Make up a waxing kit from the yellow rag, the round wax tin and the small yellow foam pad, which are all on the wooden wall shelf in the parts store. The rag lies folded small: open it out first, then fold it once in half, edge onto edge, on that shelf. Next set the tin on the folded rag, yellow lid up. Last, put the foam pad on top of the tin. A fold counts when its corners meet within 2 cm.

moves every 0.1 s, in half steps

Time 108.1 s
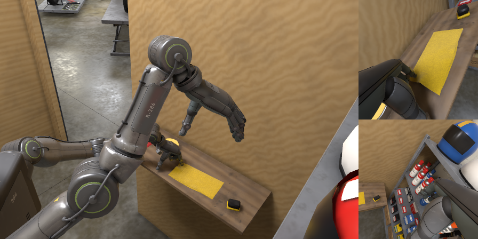C535 R527605396500600500599500510114t518487647i525624648m505625649r485625645l467623622e461615354 L504757513492600496407491465079t518510648i519376648m508448588r489452578l475454571e408741517

L506448531503496504500
L501420541503492499500i499502500
L498406563504486493500i500502501
L496406588506480489500
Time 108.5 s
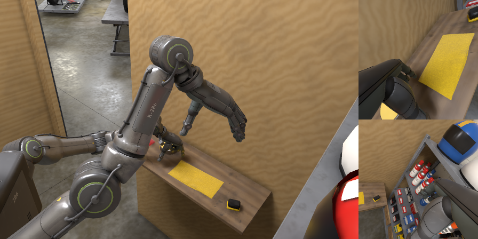C535 R528605396500600500599500510114t518487647i525624648m505625649r485625645l467623622e461615353 L505748519492600497408491462078t518510648i518379648m508448588r489452578l475454571e410734522

L494412604507476488500
L493428601506478489500
L495442586506480489500
L497462555
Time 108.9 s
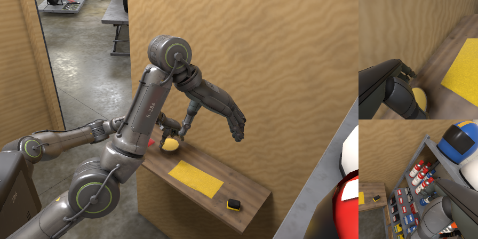C535 R527605396500600500599500510114t518487647i525624648m505625649r485625645l467623622e461615353 L505736535498600499413498451078t518510648i518379649m508448588r489452578l475454571e407722530

hold
hold
hold
hold
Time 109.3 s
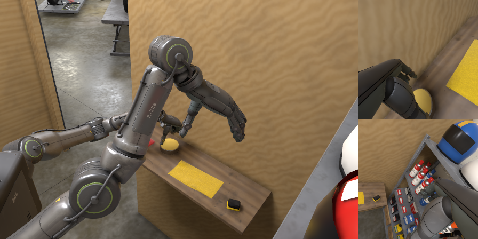C535 R528605396500600500599500510114t518487647i525624648m505625649r485625645l467623622e461615353 L505734539500600500414500449078t518510648i518379649m508448588r489452578l475454571e406720532

hold
hold
Lt500504499i501494498m500499506r500500501
Lt500515494i503487495m498487526r499497518l501502506
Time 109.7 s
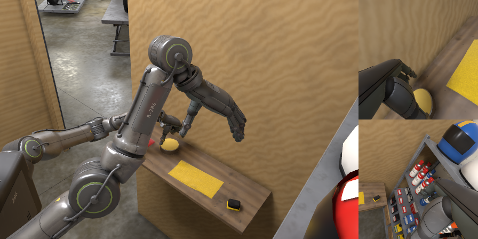C535 R527605396500600500599500510114t518487647i525624648m505625649r485625645l467623622e461615353 L505734539500600500414500449083t518512647i518376648m507448593r489452580l475454571e406720532

Lt499525486i505475485m497448544r495472547l499492535
Lt501527482i506473479m497409531r492425550l493452553
Lt500518485m500414507r496402522l488404525
Lt499509490r500431498l489409490
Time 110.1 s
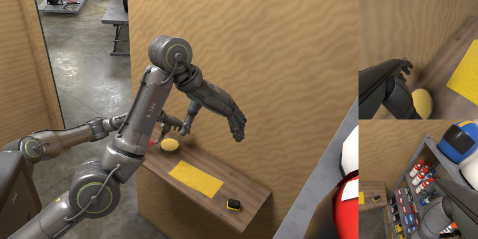C535 R527605396500600500599500510114t518487647i525624648m505625649r485625645l467623622e461615353 L505734539500600500414500449114t518541628i525347627m505354630r482366632l465381622e406720532

Lr504471491
Lt500502498i500499499m500496498r503487493l500486486
L496498500500498500500t501498501i500502502m500501502r501496500l502501501
L493504512500488500500t501494505i500506506m500505506r500503504l503506507
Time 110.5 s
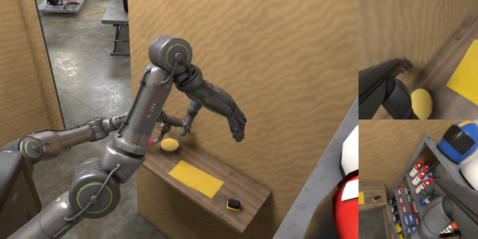C535 R527605396500600500599500510114t518487647i525624648m505625649r485625645l467623622e461615353 L505734539500600500414500449114t518542626i525347627m505346627r485348625l464354603e406720532

L490512527500476500500t500492508i500509508m500509508r500509508l503507508
L487524545500462500500t500489509i500510509m500510509r500510509l502508508
L485530558501452498500t500489509i500511509m500511509r500511509l501508508
L485528558503454499500t500490506i500511508m500511508r500511508l500509507
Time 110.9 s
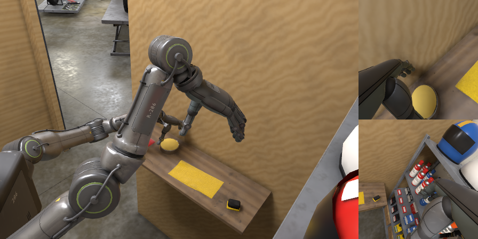C535 R527605396500600500599500510114t518487647i525624648m505625649r485625645l467623622e461615353 L503738546500600499426500432114t518529638i525360639m505359639r485361637l466365614e406722531

L488522548503460499500t500493504i500506504m500506504r500505504l500504503
L491514529502474501500t500496502i500505503m500505503r500503502l500503502
Lt500497502i500503503m500504503
Lt500497502i500503502m500503502
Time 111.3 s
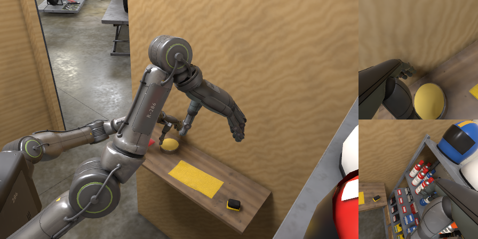C535 R527605396500600500599500510114t518487647i525624648m505625649r485625645l467623622e461615353 L502741551500600500437500423114t518522642i525366643m505367644r485366640l466369617e407723530

Lt500501499i500504502m500503501
Lt500504497i500501500m499500500
Lt500499500
L496500498t500495502i500501500m500501500
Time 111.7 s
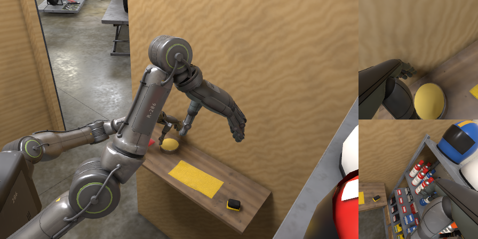C535 R527605396500600500599500510114t518487647i525624648m505625649r485625645l467623622e461615353 L502741551500600500437500422114t518522641i525368644m504367644r485366640l466369617e407723530

L496516498t500489504i500505502m500502501
L495534497t500486504i500508503m500504501
L493546496501500498500t500504499i500497499m500499500
L493550496502500496500t500508498
